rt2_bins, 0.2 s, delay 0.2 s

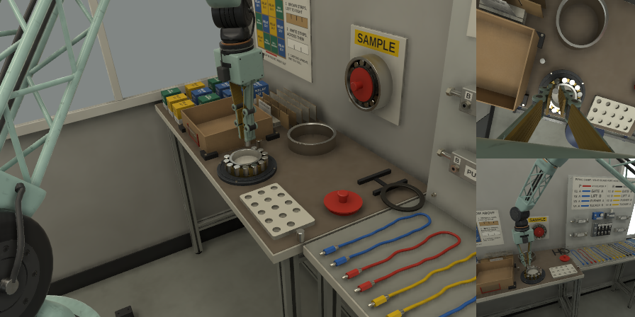R 612 596 102, 0 -2 -100, 17 -98 2, 16. Camera 197 -421 646, 30 81 -50, 91 -40 -11

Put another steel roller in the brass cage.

0 128 129 126 128 128 128 242
